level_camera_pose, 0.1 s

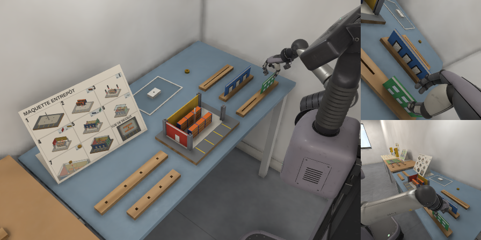R 407 970 1314, 0 100 0, -76 0 65, 26, tips 13 20 104, 20 59 106, 5 59 106, -9 34 55. Base. Camera 1809, -1 69 72, 100 1 0
R602742579500600500424500565026t500500500i500500500m500500500r500500500 B500500500

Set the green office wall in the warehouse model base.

R602742579500600500424500565027t500499500i500500499m500501500
